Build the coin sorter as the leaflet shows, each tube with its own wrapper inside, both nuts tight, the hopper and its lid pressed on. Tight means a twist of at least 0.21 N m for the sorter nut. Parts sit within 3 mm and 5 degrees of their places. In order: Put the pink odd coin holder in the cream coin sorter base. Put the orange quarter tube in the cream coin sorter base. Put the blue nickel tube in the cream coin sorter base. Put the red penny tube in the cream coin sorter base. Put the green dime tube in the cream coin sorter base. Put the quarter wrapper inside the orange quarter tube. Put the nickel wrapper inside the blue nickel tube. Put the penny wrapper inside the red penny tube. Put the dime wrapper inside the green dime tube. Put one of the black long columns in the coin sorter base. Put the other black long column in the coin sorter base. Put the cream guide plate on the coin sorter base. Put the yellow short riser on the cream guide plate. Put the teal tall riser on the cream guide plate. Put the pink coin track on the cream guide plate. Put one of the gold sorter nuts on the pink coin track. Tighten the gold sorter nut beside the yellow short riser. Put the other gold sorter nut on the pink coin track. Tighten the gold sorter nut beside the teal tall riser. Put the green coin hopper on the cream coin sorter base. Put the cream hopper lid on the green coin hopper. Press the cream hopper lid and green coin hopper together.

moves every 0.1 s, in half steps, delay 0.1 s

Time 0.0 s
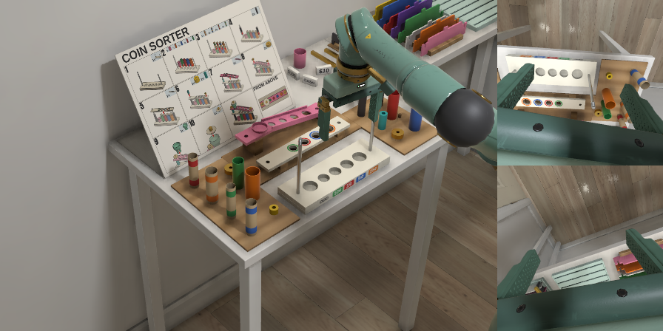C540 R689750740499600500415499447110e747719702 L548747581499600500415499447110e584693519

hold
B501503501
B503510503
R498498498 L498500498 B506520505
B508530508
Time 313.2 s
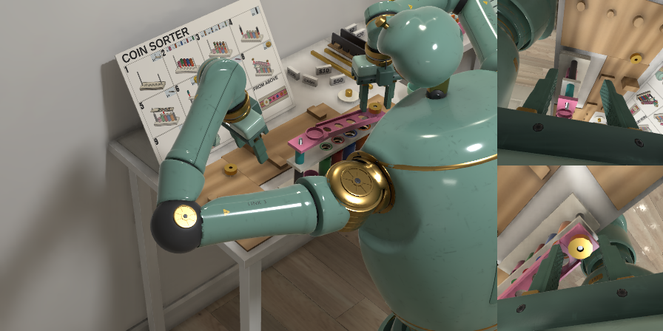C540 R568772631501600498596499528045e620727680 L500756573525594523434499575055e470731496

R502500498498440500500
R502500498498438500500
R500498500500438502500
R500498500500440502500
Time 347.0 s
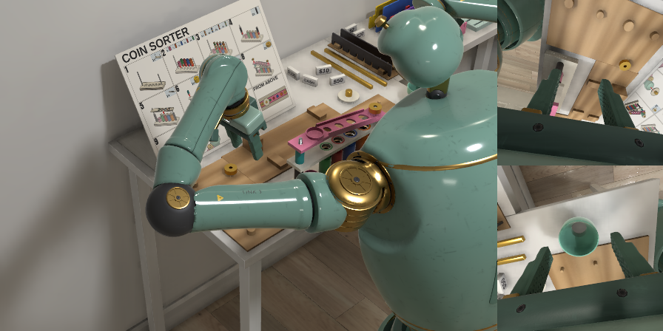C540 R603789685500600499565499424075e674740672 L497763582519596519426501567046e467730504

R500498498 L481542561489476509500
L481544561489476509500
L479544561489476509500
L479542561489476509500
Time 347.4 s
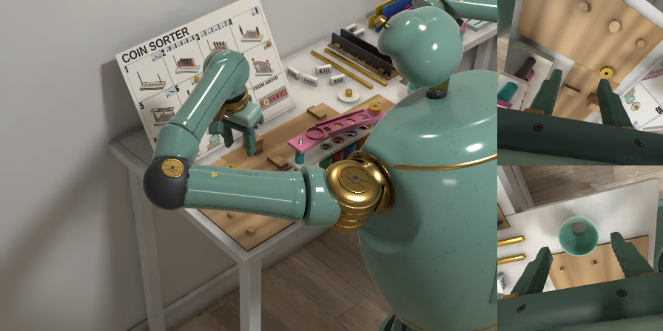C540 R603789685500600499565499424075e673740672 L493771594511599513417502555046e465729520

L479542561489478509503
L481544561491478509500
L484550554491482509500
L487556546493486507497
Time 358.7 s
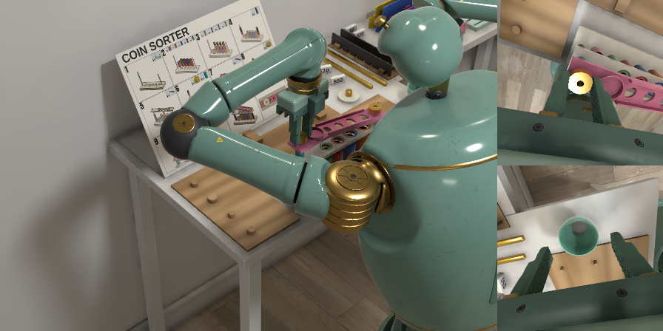C540 R603789685500600499565499424075e673740672 L523764593500600500572500569027e469729552

L502500500500588500500
L502500500502586500500
L502500500500586500500
L502500500500574500500
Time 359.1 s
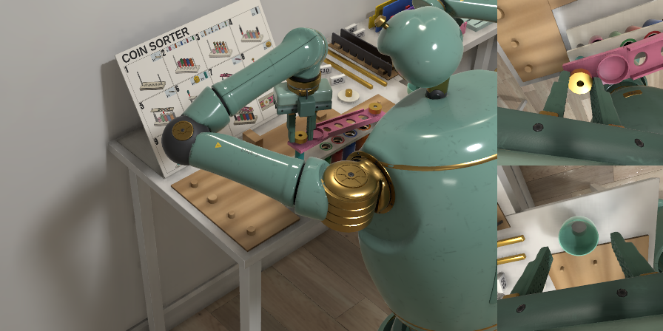C540 R603789685500600499565499424075e673740672 L523764594500600500599500511027e469734554

L502500500500556498500
L502500500500532500500
hold
hold
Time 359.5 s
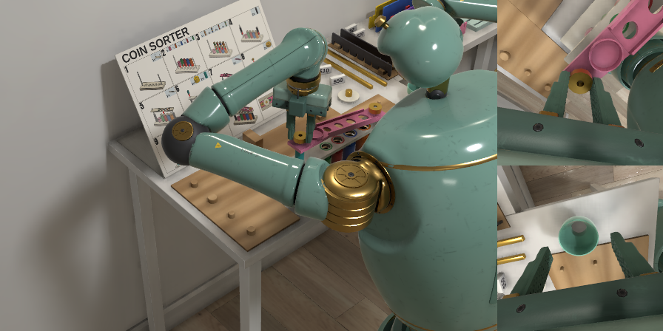C540 R603789685500600499565499424075e673740672 L523764594500600500595500468027e469733554

hold
hold
L502500500500500498514e499494494
L502500500500500498510
hold
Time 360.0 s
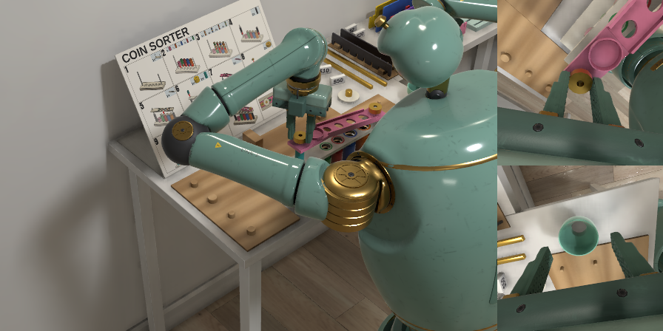C540 R603789685500600499565499424075e674740672 L523764594501600499594499467033e469733554

hold
L500498498500494500500
L500498498500482500500e499482492
L502498500500462502500e500460484
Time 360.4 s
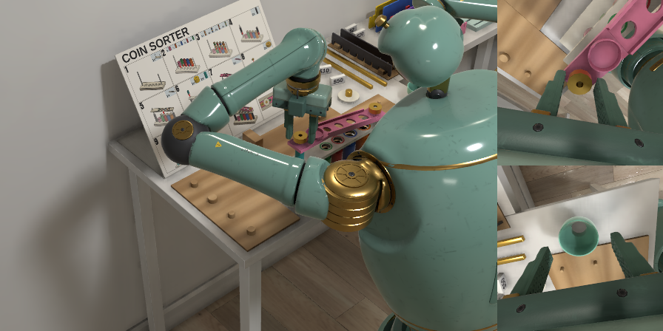C540 R603789685500600499565499424075e674740672 L523764594501600499595499469037e469732553

L502500500500434500500e501446474
L502498500502414500500
L500498500500402500500
L500498500500398500500
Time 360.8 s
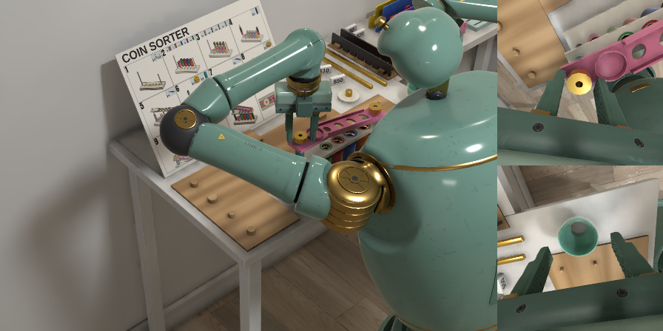C540 R603789685500600499565499424075e673741672 L523764594501600500599499514037e469723549

L502498498500396500500
L500498498500396500500
L500498500500396500500
L500498500500396500500
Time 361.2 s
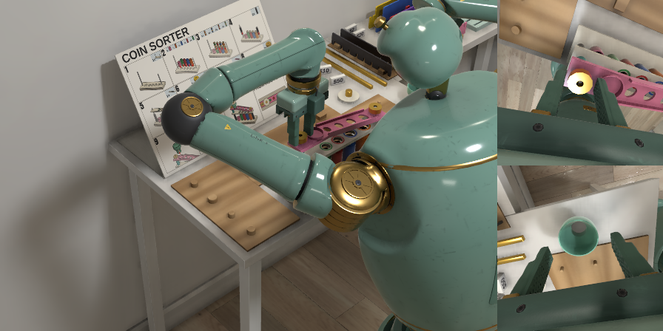C540 R603789685500600499565499424075e673741672 L523764593501600500559500581037e471713544

L500498498500396500500
L502498498500400500500e513470486
L502500498500410500500
L500500500500426500500
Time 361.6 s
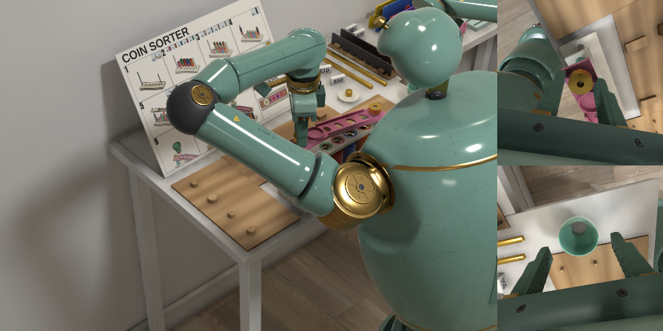C540 R603789685500600499565499424075e673740672 L524764593500600501485500599037e475705541

L500498500500446500500
L500498500500468500500
L500500498500486500500
L500500498
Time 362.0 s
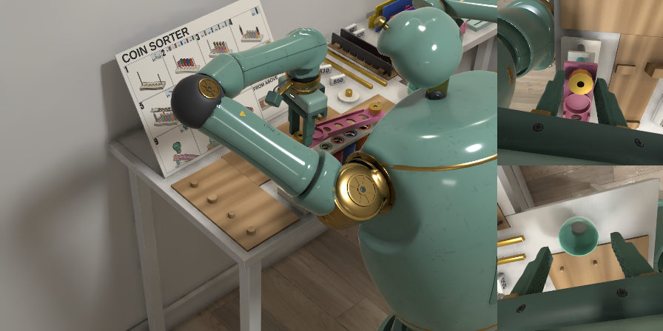C540 R603789685500600499565499424075e673740672 L524764593500600501445500583037e477700539

hold
hold
L500498500500500500497
hold
hold
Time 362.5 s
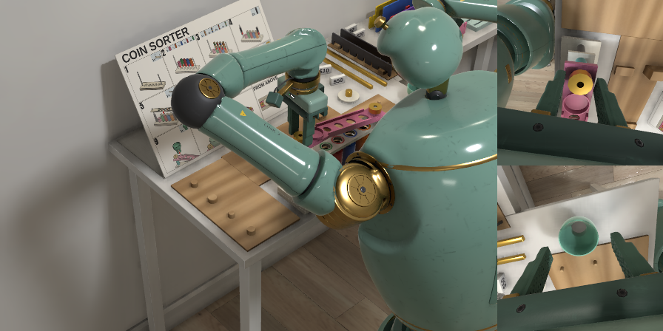C540 R603789685500600499565499424075e673740672 L524764593500600501443500582034e477700539

L502500498500500500497
hold
L500500500500500500497
L500498500
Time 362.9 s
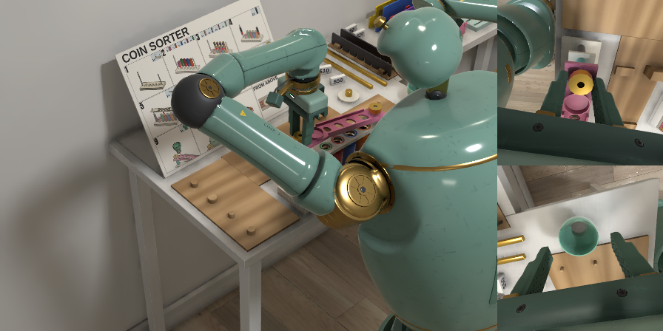C540 R603789685500600499565499424075e673740672 L524764593500600500443500582031e477700539

L502498498500500500497
hold
L502498498500500500497
hold
hold
L500498500
L500498500500500500497
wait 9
L500498498500506500500
L500498498500518500500
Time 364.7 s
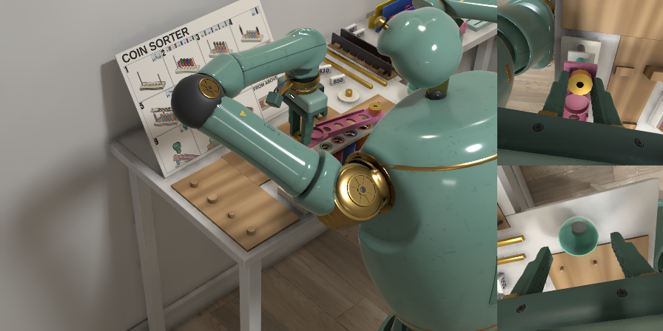C540 R603789685500600499565499424075e673740672 L524764593500600500443500582028e477700539

L500498500500526502500
L502498500502530500500
L502500500502530500497
L502500500500530500497
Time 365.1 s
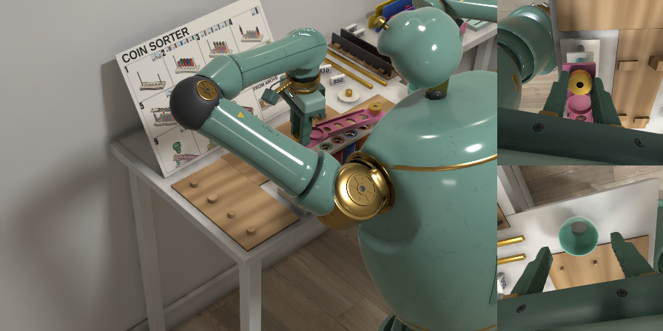C540 R603789685500600499565499424075e673740672 L524764593500600500456500590028e476702540

L500500500500530500500
L500498498500530500500
L500498498500530500500
L500498498500532500500
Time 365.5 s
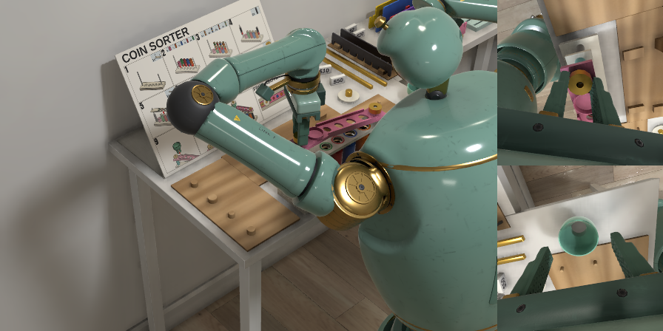C540 R603789685500600499565499424075e674740672 L524764593500600501480499598027e474705541

L500498500500532500500
L500498500500530500500
L500498498500530500500
L500498498500530500500
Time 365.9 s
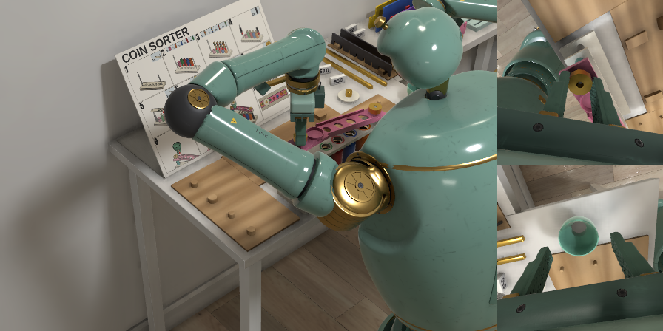C540 R603789685500600499565499424075e673740672 L524764593501600501501499600027e473708542

L500498498500530500500
L502498498502530500500
L502498498502530500500
L500498498500530500500
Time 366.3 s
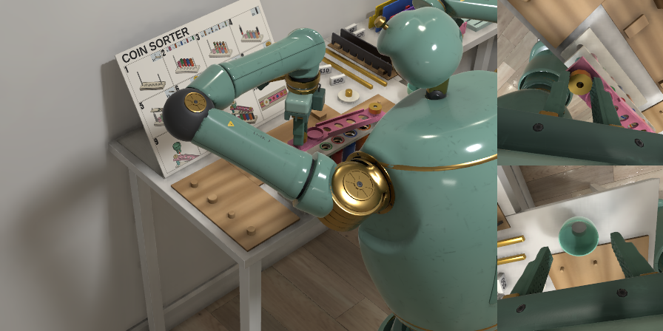C540 R603789685500600499565499424075e674740672 L523764593501600501527499596028e472711543

L500498498500526500500
hold
hold
L500498498500502500500
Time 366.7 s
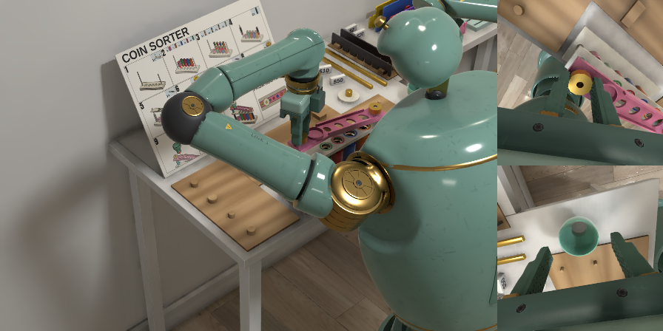C540 R603789685500600499565499424075e674740672 L523764593501600501543499590027e471713544

L500498498500524500500
L500498498500552500500
L500498498500568500500
L500498500500572500500
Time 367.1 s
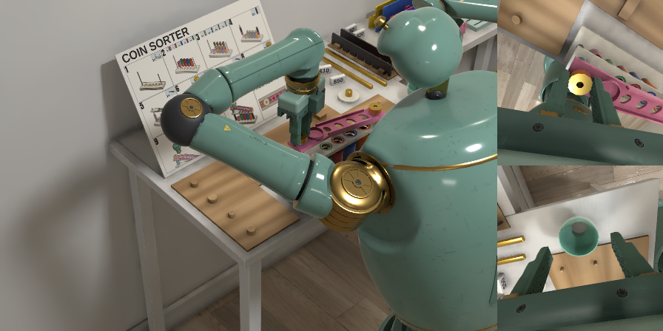C540 R603789685500600499565499424075e674740672 L523764593501600501560499580027e471715545

L500498500502572500500
L500500498502570500500
L500500498502570500500
L502498498500572500500
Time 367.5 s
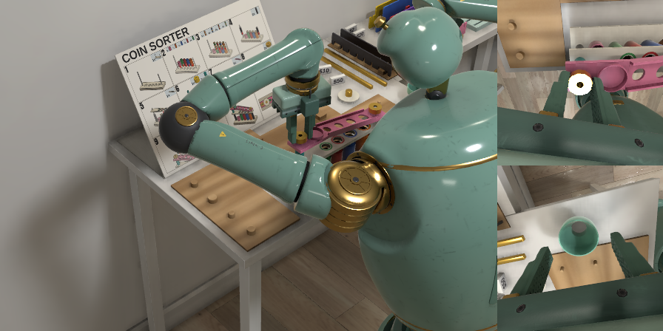C540 R603789685500600499565499424075e673740672 L523764594501600500593499537027e469721548

L502498498500572500500
L502498500502570500500
L502498500502570500500
L500498498500570500500
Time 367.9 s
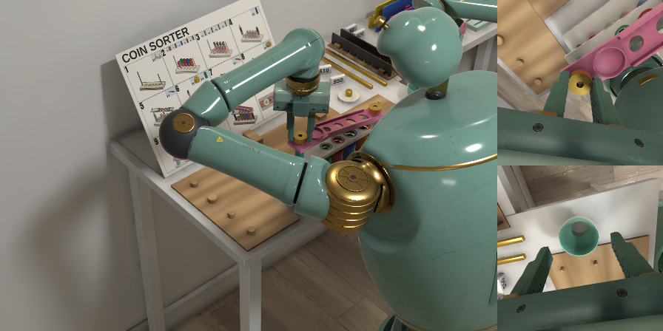C540 R603789685500600499565499424075e673740672 L523764594501600500600499490027e469727551

L500498498500570500500
L500500498502570500500
L500500500502570500500
L500500500500570500500
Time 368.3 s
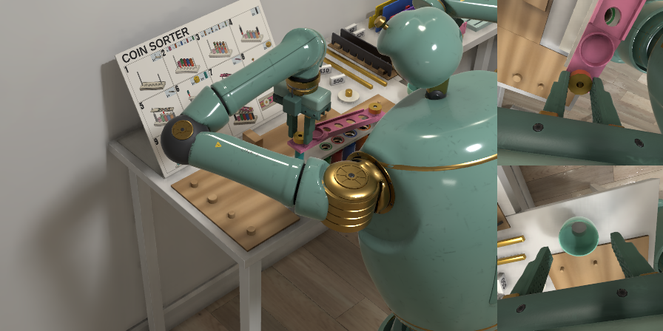C540 R603789685500600499565499424075e674740672 L523764595501600500576499435028e469733553

L500500500500570500500
L500498498500570500500
L500498498500546500500
L500498498500518500500
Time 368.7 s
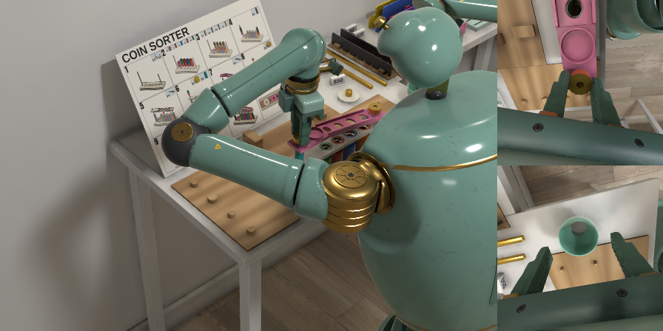C540 R603789685500600499565499424075e673740672 L524764595501600500538499408027e469734554

hold
hold
L500500498500500500517
hold
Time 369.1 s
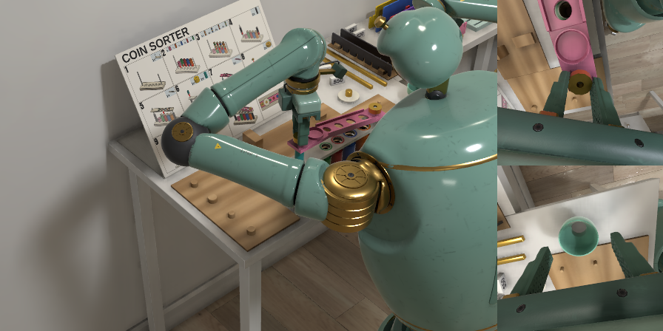C540 R603789685500600499565499424075e673740672 L524764595501600499524499403027e469734554

hold
hold
L502498500
hold
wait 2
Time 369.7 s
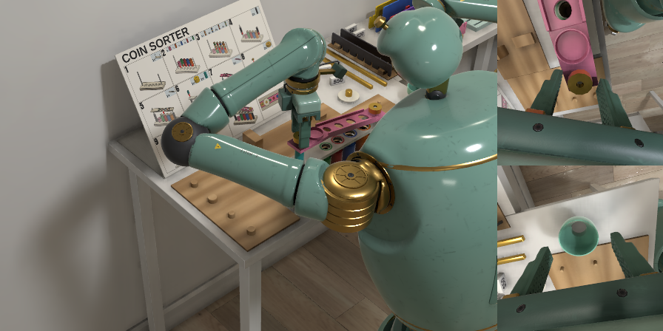C540 R603789685500600499565499424075e673740672 L524764595501600499524499403044e469734554

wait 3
L500500498500490500500
L500500498500466500500
L500498500500448500500
L502498500500440500500
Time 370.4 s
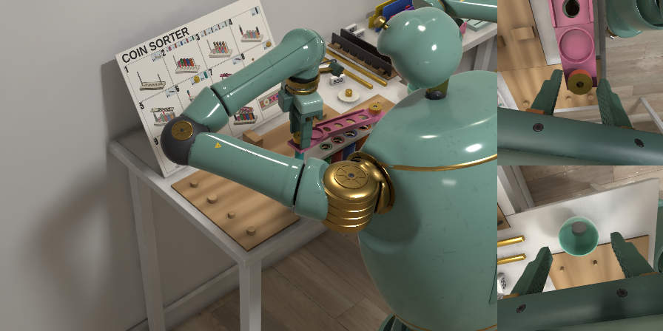C540 R603789685500600499565499424075e673740672 L523764595501600499540499408044e469733553

L502498498500438500500
L500498498500440500500
L500498498500440500500
L500500500500440500500
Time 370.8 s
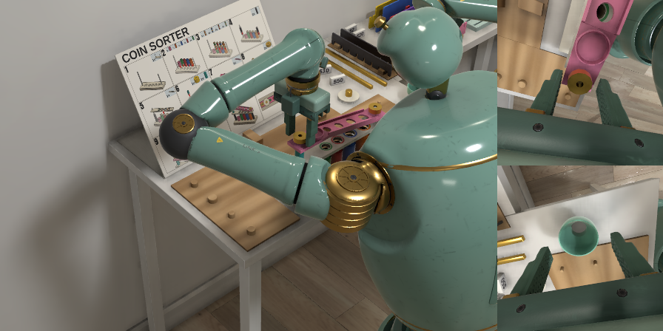C540 R603789685500600499565499424075e673740672 L523764594501600499573499432044e469727550

L502500500500440500500
L502498500500440500500
L500498498500440500500
L500498498500440500500
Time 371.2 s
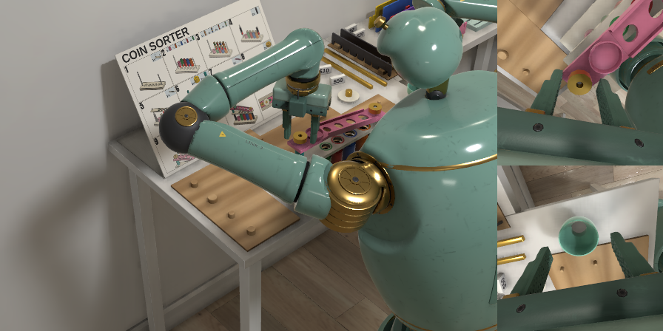C540 R603789685500600499565499424075e673740672 L523764594501600500597499478044e469721548

L500498500500440500500
L500498500500440500500
L502500498500440500500
L502500498500440500500
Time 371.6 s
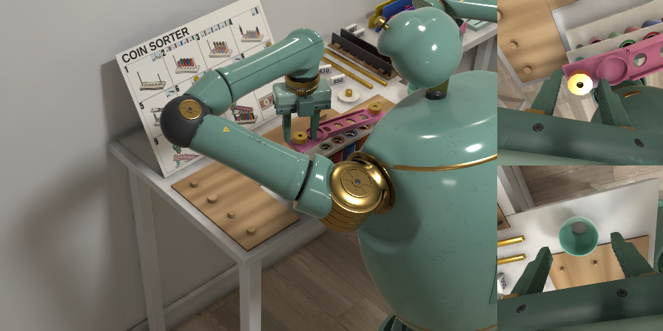C540 R603789685500600499565499424075e673740672 L523764594501600500598499518044e470716545

L500498500500440500500
L500498500500440500500
L500498500500440500500
L500498498500440500500
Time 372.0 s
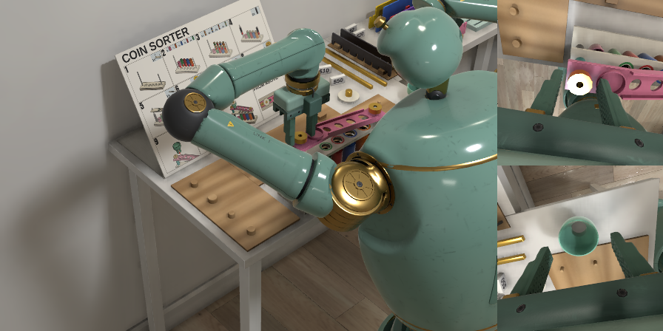C540 R603789685500600499565499424075e673740672 L523764593501600500580499560044e472711543

L500498498500440500500
L502500500500440500500
L502500500500440500500
L500498500500440500500
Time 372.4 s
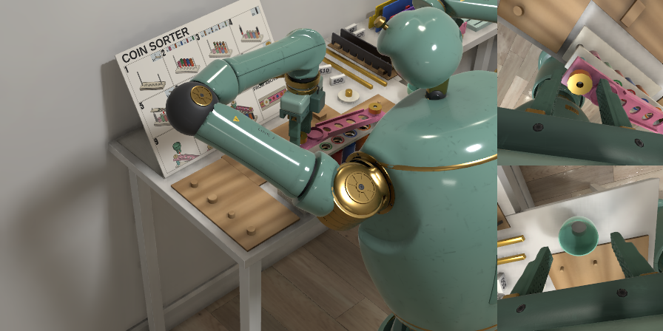C540 R603789685500600499565499424075e673740672 L523764593501600501539499592044e474706541

L500498498500440500500
L502498498500440500500
L502498500500440500500
L500500500500450500500
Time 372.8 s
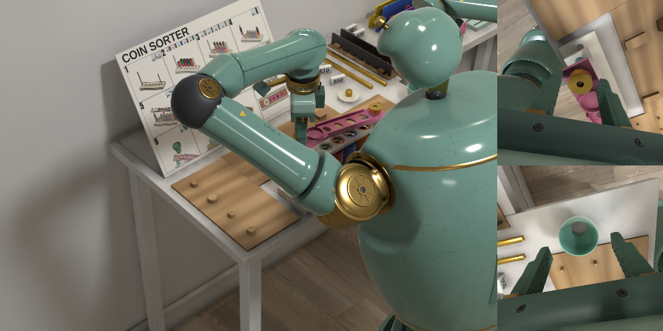C540 R603789685500600499565499424075e673740672 L524764593501600501499499600044e477700539

L500500498500474500500
hold
L500498498500500500500
hold
hold
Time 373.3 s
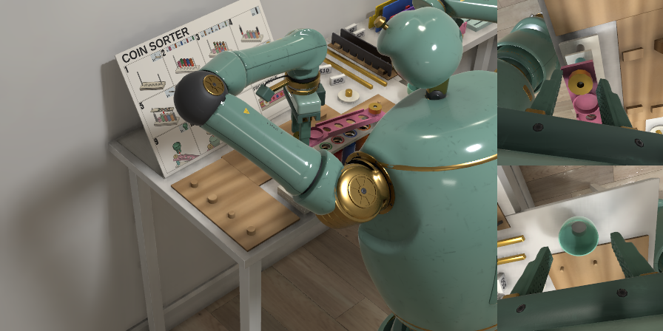C540 R603789685500600499565499424075e673740672 L524764593500600501476499597044e478698538

L502500500
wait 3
L500498500500500500497
hold
L500500498500500500497
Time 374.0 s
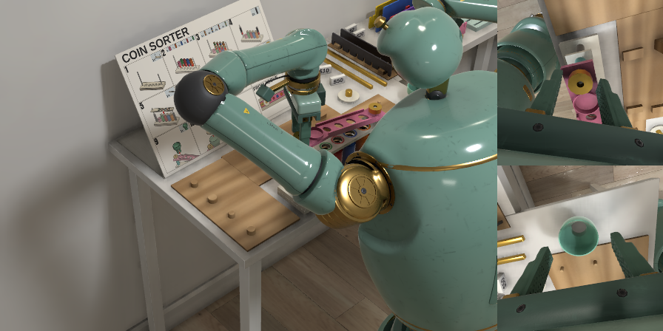C540 R603789685500600499565499424075e673740672 L524764593500600501476499597042e478698538

hold
L500498500500500500497
L502498500
L502500500500500500497
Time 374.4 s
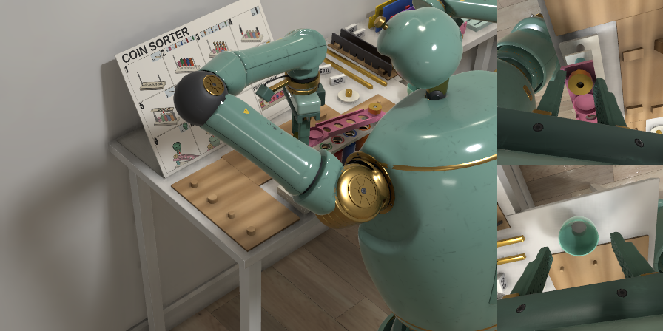C540 R603789685500600499565499424075e673740672 L524764593500600501476499597036e478698538

hold
L500498498500500500497
L500498498
L500498500500500500497
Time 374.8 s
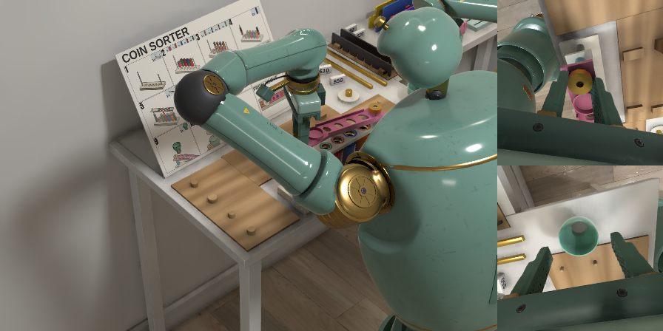C540 R603789685500600499565499424075e673740672 L524764593500600501476499597030e478698538

hold
L502500500500500500497
hold
hold
hold
L500500498
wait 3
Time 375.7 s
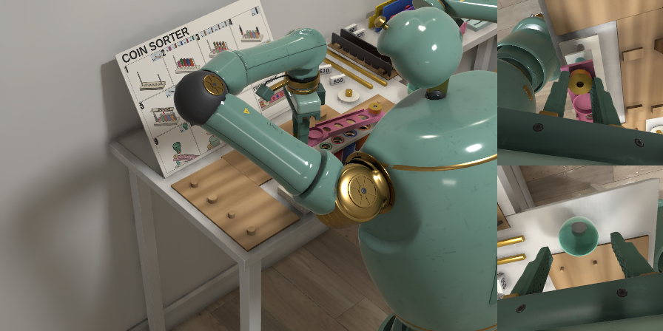C540 R603789685500600499565499424075e674740672 L524764593501600501476499597027e478698538

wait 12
L500498500500512502500
L500498500500542502500
L500498500500568500500
L500498500500578500500
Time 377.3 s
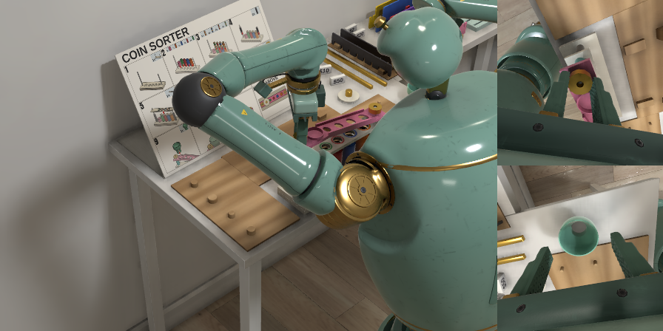C540 R603789685500600499565499424075e673740672 L524764593500600501497499600027e477699539

L500500500502578500500
L500500500502578500500
L500500500502578500500
L502498498500578500500
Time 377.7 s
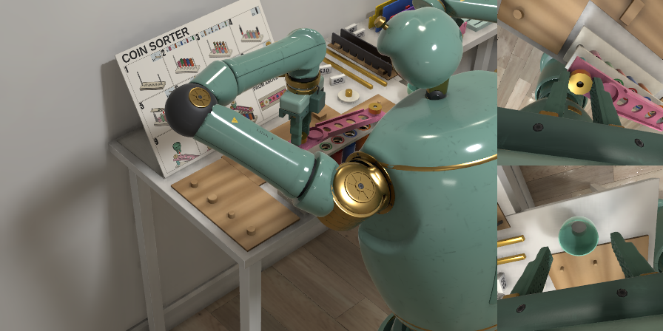C540 R603789685500600499565500424075e673740672 L523764593500600501548499588027e474707541

L502498498500578500500
L502498500502578500500
L500498498502578500500
L500498498500578500500
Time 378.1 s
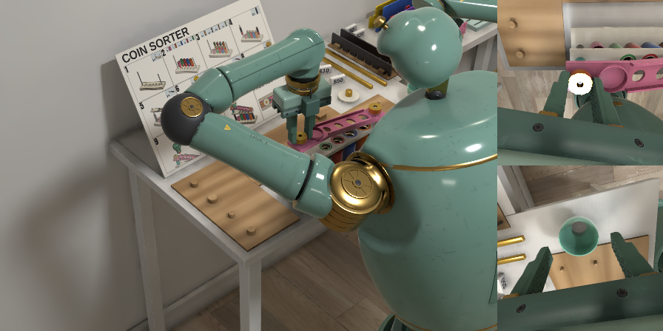C540 R603789685500600499565499424075e673740672 L523764594501600501592499539028e471714544

L500498498500578500500
L500498498500578498500
L502498498500578498500
L502500498502578500500
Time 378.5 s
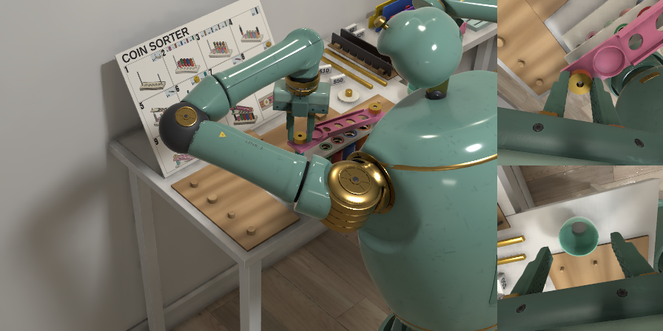C540 R603789685500600499565499424075e674740672 L523764594501600500599499488028e469721547

L502500498502578500500
L500500498500578500500
L500500498500578500500
L500500500500578500500
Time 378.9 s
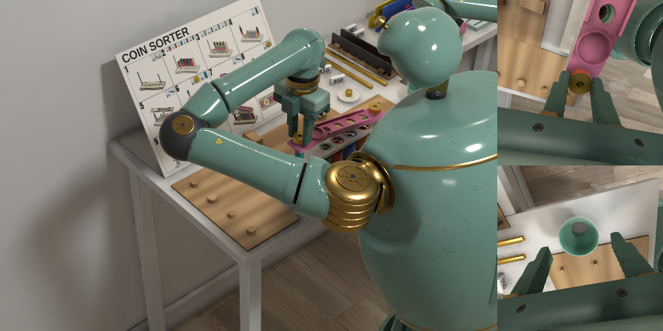C540 R603789685500600499565499424075e673740672 L523764595501600500570499428027e469728551

L502500500500578500500
L502500500500566500500
L500498498500534500500
hold
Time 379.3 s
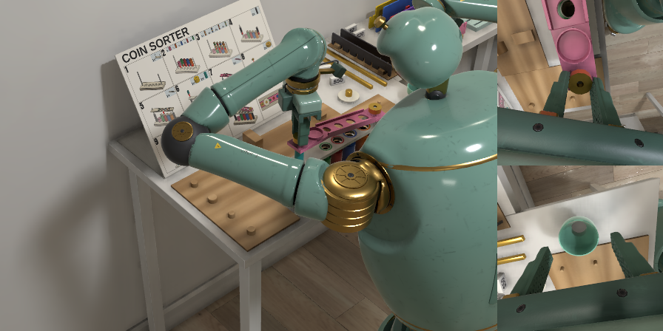C540 R603789685500600499565499424075e673740672 L524764595500600499525499403027e469734554

L500498498500500500500
hold
hold
L500500498500500500517
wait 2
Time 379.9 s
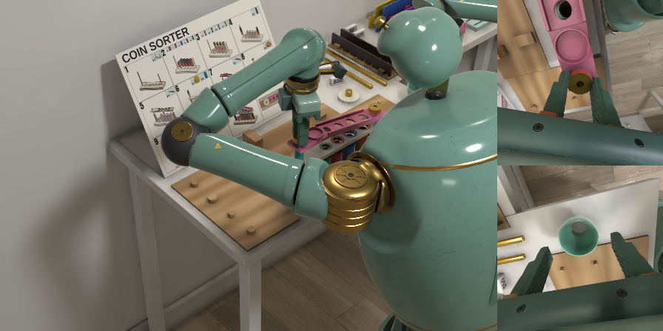C540 R603789685500600499565499424075e673740672 L524764595500600499524499403036e469734554

L502498500
hold
hold
hold
